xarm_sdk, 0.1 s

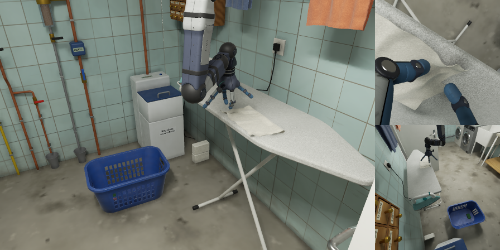R 205 58 946, 11 3 -99, 39 92 7, 31, tips 0 -23 146, 115 0 129, 0 23 146, -114 0 129. Base. Camera -662 -754 1466, 54 70 -47, 79 -62 -2
arm.set_servo_cartesian([205.4, 57.7, 945.7, 176.1, 5.0, 156.4])
arm.set_gripper_position(173)
arm.move_thumb(0.0, -23.2, 146.4)
arm.move_index(114.7, -0.2, 129.1)
arm.move_middle(-0.2, 23.3, 146.3)
arm.move_ring(-114.5, 0.3, 129.2)
base.move(0.0, 0.0, 0.0)

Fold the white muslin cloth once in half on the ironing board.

arm.set_servo_cartesian([216.6, 54.0, 943.7, 177.4, 5.6, 165.6])
arm.set_gripper_position(175)
arm.move_index(114.8, -0.2, 129.4)
arm.move_middle(-0.2, 24.1, 147.0)
arm.move_ring(-114.4, 0.3, 129.3)
base.move(0.0, 0.2, 0.0)
